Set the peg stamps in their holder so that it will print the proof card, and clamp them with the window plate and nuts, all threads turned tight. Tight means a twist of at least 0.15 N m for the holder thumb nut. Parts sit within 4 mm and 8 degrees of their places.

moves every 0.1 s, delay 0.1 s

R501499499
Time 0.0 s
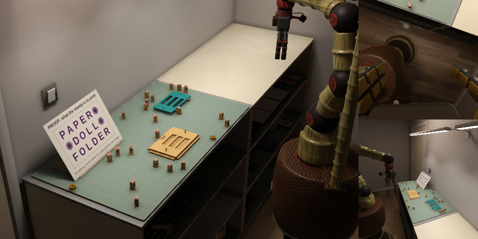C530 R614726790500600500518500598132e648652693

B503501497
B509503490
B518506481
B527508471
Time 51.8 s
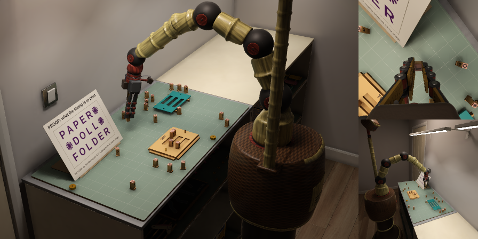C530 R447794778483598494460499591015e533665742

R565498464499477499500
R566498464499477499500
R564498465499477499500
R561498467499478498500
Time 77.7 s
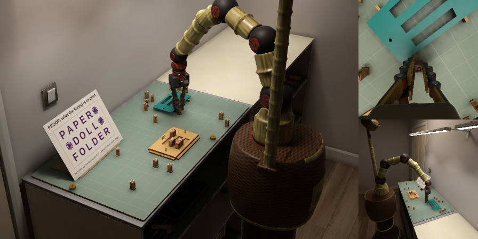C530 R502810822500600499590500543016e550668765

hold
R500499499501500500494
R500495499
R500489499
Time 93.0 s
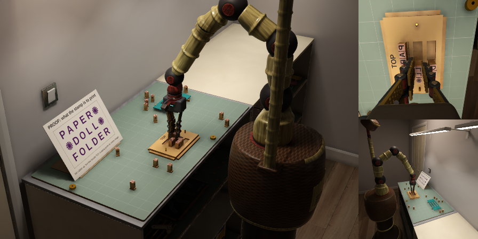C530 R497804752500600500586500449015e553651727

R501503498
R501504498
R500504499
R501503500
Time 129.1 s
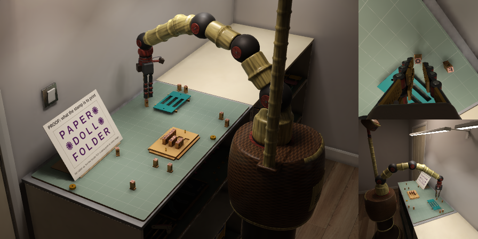C530 R462801843500600500466500594019e530688776

hold
hold
hold
R500502499500500500503
R499506499500500500503
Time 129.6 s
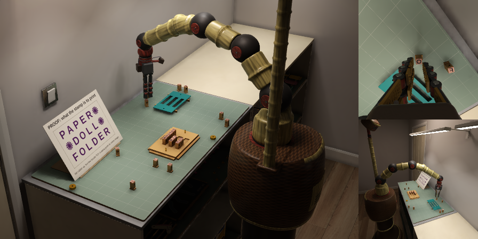C530 R462801842500600500466500594019e530688775

R499514499500500500503
R500519499500500500503
R502518498
R501511499
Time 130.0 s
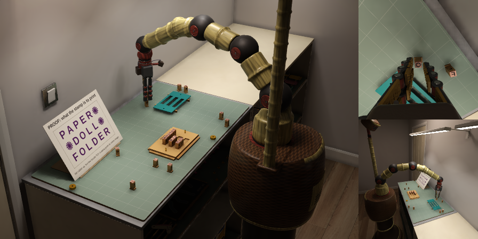C530 R461807843500600499466501594022e529692776

hold
hold
hold
hold
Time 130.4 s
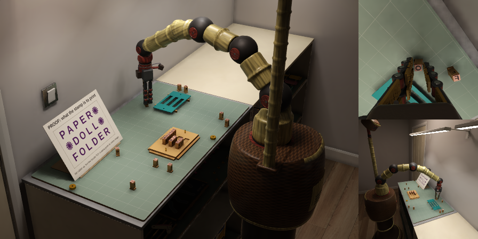C530 R461810843500600499466501594022e528693777

hold
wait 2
R501498498501500500488
hold
hold
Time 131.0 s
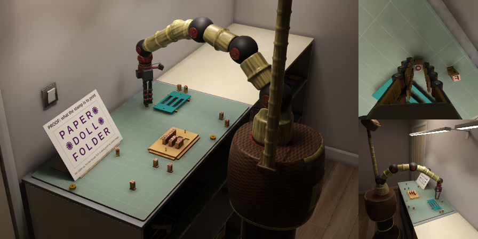C530 R461810843500600499466501594022e528693777

hold
hold
hold
hold
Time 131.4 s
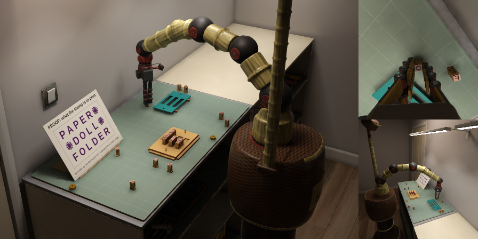C530 R461810843500600500466500594016e528693776

hold
R501495499500500500494
R501489499
R501477499
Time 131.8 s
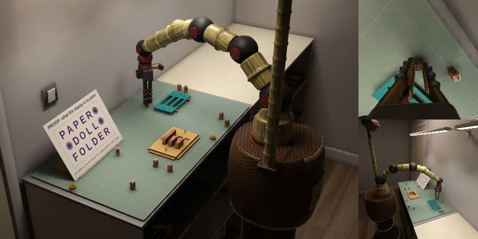C530 R461810843500600500466500594015e528693776

R501465499
R503463494500499501500
R506473486500497500500
R512485472500494500500
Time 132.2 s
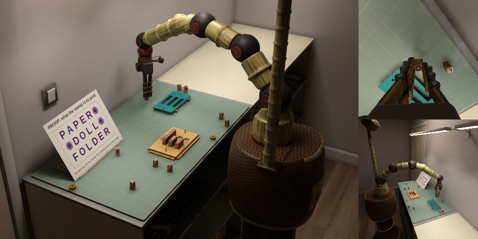C530 R462799842500600500466500594015e531686774

R518493456500491499500
R524496443500488500500
R528497435499486499500
R530497434499485499500
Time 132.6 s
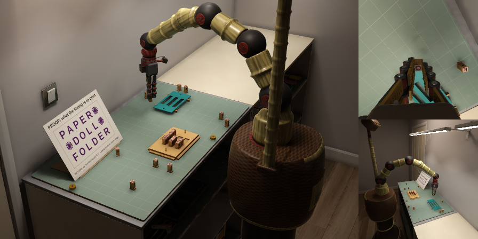C530 R468796827499600501455499589015e536673764

R530498433499485499500
R530498434499485499500
R530498434498485499500
R530498434498485500500
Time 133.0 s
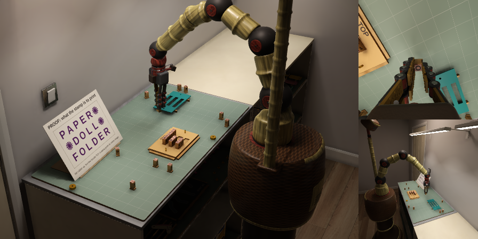C530 R480795800500600501437499578015e544659749

R530498434499485500500
R529498435499485499500
R528498438499486499500
R524499447499488499500
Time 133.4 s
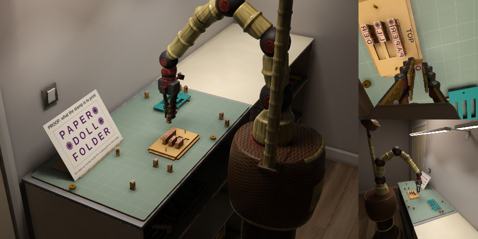C530 R492795773500600501423499563015e553650735

R518501461499491500500
R511506477498494500500
R506516490
R502520498
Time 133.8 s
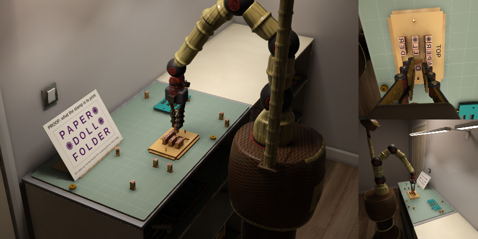C530 R499796756500600501415499552015e558646726

R501517500
R501509500
hold
R502499500
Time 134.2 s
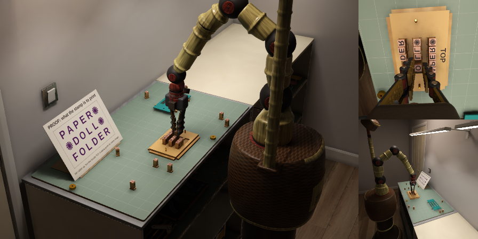C530 R499804755500600500414500552015e554650728

hold
hold
hold
hold
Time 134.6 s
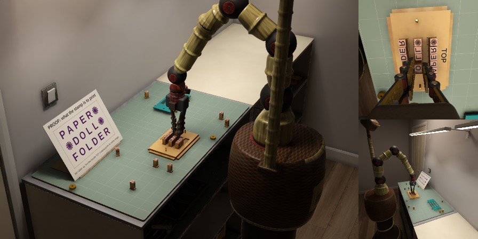C530 R500804755500600500414500552015e554650729

R501499501
R502499503
hold
hold
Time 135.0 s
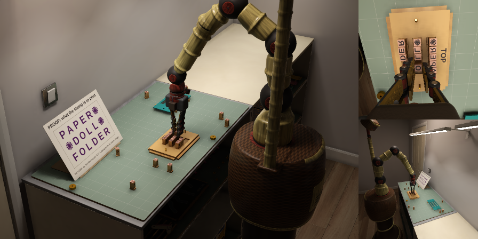C530 R499804755500600500414500552015e554650729

R501499500
hold
hold
R501500500
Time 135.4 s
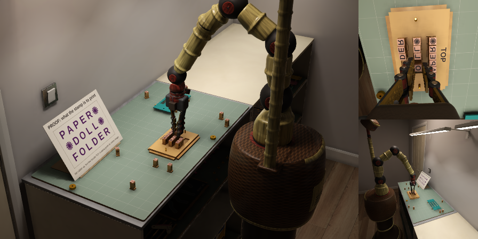C530 R499804756500600500414500552015e554650729

R500503499
R500504498
R500504498
R501503499
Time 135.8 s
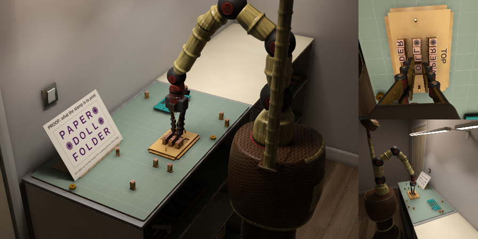C530 R499806755500600500414500552015e552651729

R502503500
R502502500
R501502500
R500502499
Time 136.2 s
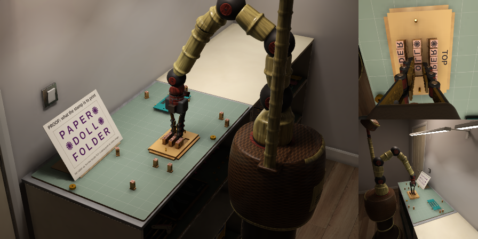C530 R499807755500600500414500552015e551652730

hold
hold
R501499500500500500510
R501499500500500500504
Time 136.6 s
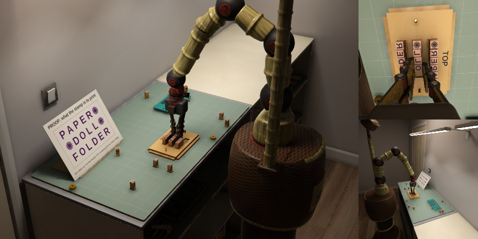C530 R499808755500600500414500552015e551652730

hold
hold
hold
R502494500
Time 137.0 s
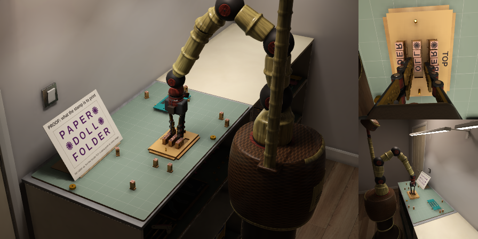C530 R499808755500600500414500552025e551652730

R501487500
R499482500
R496481499500502500500
R485486495500506500500
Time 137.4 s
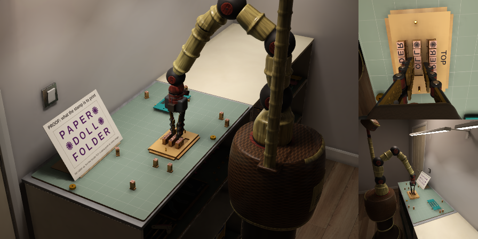C530 R498805754500600500414500552019e553650728

R471493490500512500500
R454499485500518500500
R441500481500522500500
R435500479500524500500
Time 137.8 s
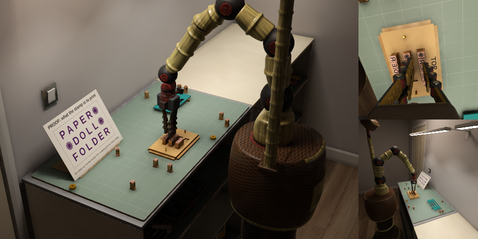C530 R490801752500600500421500561019e548651726

R434499478500526501500
R435498478500526502500
R435498478500526502500
R439498479500524501500
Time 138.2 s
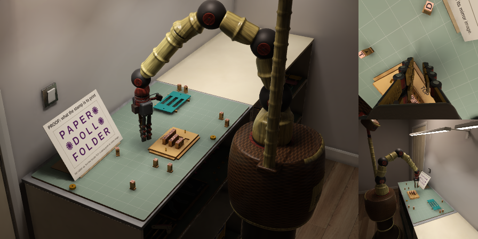C530 R460802742501600501450500587019e532659723

R444499481500522501500
R459498487500516501500
R475498492500510502500
R490497497499505502500
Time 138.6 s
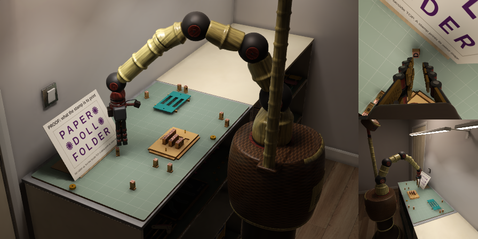C530 R437802734502600501478500598019e519669720

hold
hold
hold
hold
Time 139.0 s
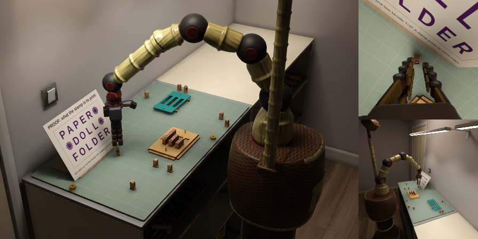C530 R434801733500600500483500598019e518670720

R501502498500500500507
R502507497
R503514498
R502519500
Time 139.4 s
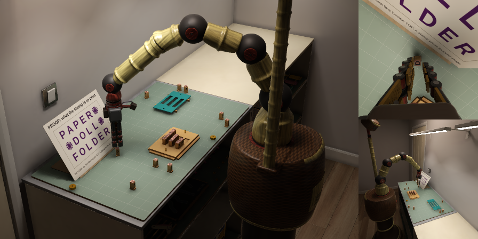C530 R434803733500600500483500598019e517671720

R502517500
R502511500
R502503500
hold
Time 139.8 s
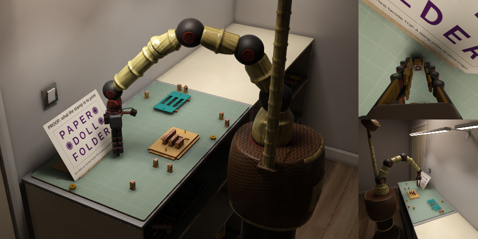C530 R434810732501600500483500598026e515674720

hold
R501498501
hold
R501499501500500500484
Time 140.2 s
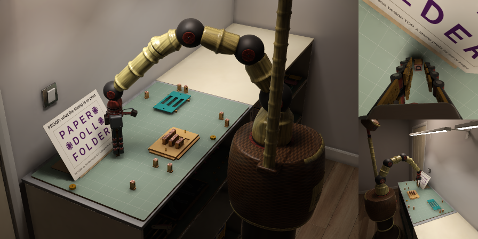C530 R434810732500600500483500598026e515675720

hold
R502498500
hold
hold
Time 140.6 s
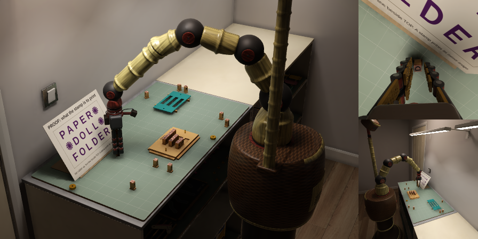C530 R434811733500600500483500598026e515675720

hold
hold
hold
R501494500500500501494
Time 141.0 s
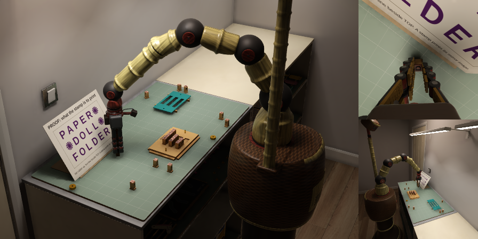C530 R434811732500600500483500598015e515675720

R501487500
R501476500
R502464501
R508463503500498500500
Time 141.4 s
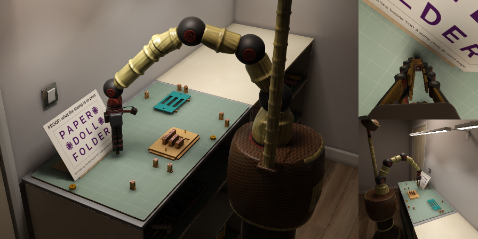C530 R434806732499600500483500598015e516672720

R517473507500494500500
R534487513500488499500
R550494521500482499500
R562497526500478499500
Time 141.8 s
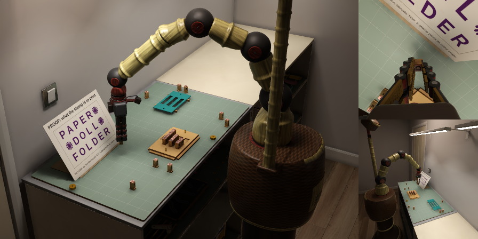C530 R441796735499600500474500597015e524664720

R570498528500476499500
R572498528500475499500
R571498528500474499500
R570498528500474499500
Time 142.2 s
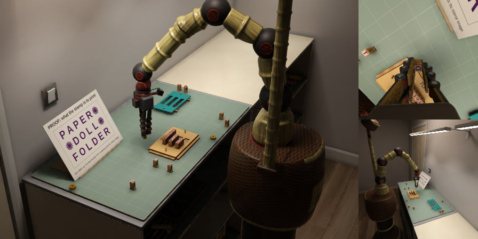C530 R467796746499600500445499583015e540654724

R568498527500475499500
R560499524501478499500
R546500518501483499500
R529506511501489499500
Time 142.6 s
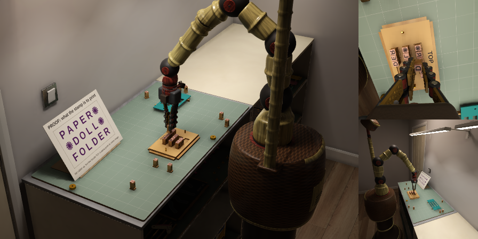C530 R491796755499600499422499562015e556647727

R514516506
R505521502
R501518501500500499500
R501510500
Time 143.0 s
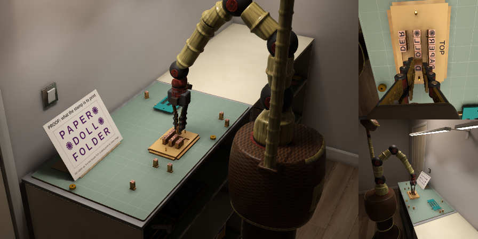C530 R502802759500600500414500552015e556649730

hold
R502499500
hold
hold
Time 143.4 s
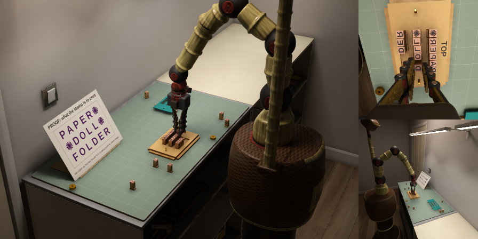C530 R502804759500600500414500551015e554650730

R500502500
R500504498
R500504498
R500503499
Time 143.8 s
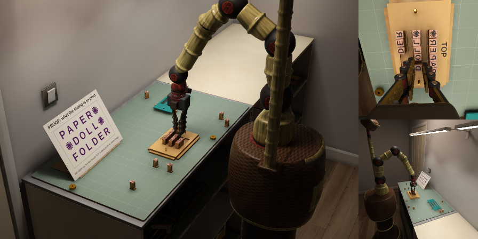C530 R501806759500600500414500552015e553651731

R501503499
R502503499
R502502500
R501502500
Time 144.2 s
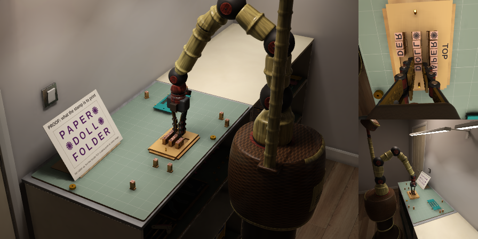C530 R501807758500600500414500552015e552652731

R501501500
R501500499
hold
R501499500
